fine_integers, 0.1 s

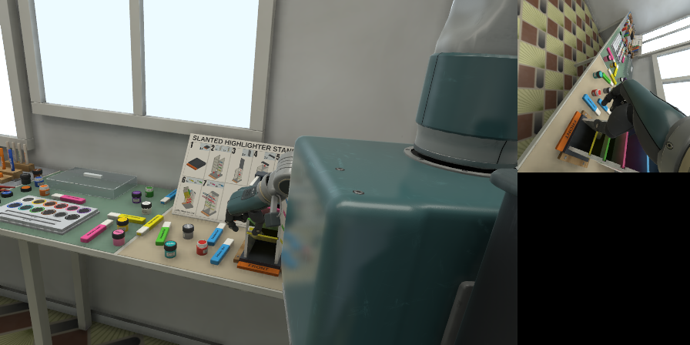R 542 149 151, 43 -10 -89, 24 97 1, 19, tips 15 23 124, 15 71 126, 6 43 74, -10 40 66, -21 39 59. Base. Camera -190 159 542, 95 -4 -32, -2 -100 8
54244,14897,15072,3268,26607,-675,1949,1504,2277,12410,1522,7106,12566,594,4347,7385,-956,4027,6588,-2145,3910,5930,0,0,0

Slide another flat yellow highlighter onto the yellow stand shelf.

54262,14953,15056,3260,26611,-694,1920,1508,2288,12411,1501,7069,12481,584,4351,7344,-958,4040,6575,-2140,3907,5898,468,1259,-35
